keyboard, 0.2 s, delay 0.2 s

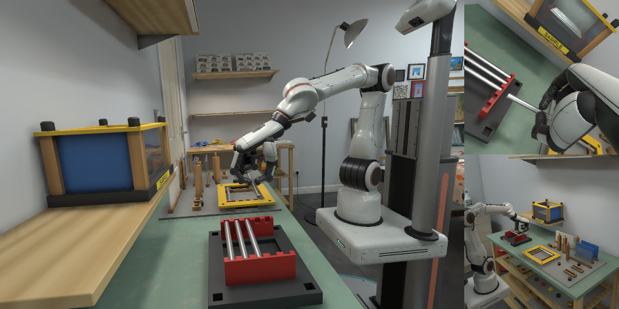R 51 212 646, -6 100 0, -99 -6 -9, 0, tips 25 53 155, 26 80 156, 9 64 89, -14 61 79, -31 59 72. Base. Camera 342, -1 18 98, 100 5 0

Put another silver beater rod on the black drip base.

> d2 s35 j3
